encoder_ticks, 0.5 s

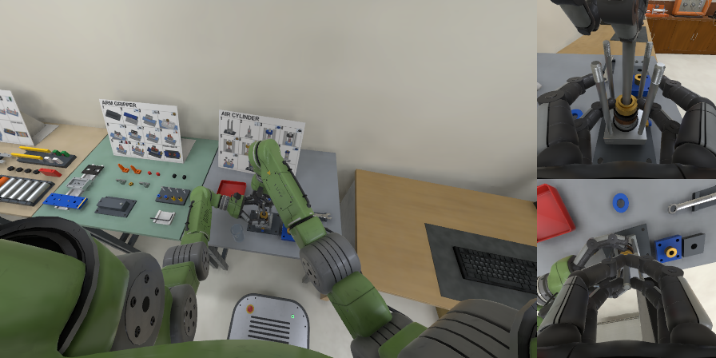R joints -35 0 72 31 133 129 -88, 475 76 183, 0 0 -100, -25 -97 0, 0, tips 18 -6 144, 18 5 143, -18 11 145, -18 -11 145. L joints 19 -2 36 38 115 -128 23, 459 82 101, 0 -97 -26, -100 0 0, 74, tips 18 45 147, 18 -45 147, -18 -22 146, -18 22 147. Torso joints 819. Base. Camera 106 12 836, 58 8 -81, 14 -99 0
1653,2049,2872,2399,3566,3519,1052,0,18,-6,144,18,5,143,-18,11,145,-18,-11,145,2259,2029,2452,2479,3359,592,2306,74,18,45,147,18,-45,147,-18,-22,146,-18,22,147,819,0,0,2048

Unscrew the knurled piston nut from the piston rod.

1658,2017,2816,2536,3505,3609,1609,0,18,6,137,18,-14,132,-18,-14,131,-18,14,131,2259,2029,2453,2480,3359,592,2307,74,18,45,147,18,-45,147,-18,-13,144,-18,14,145,819,0,0,2048
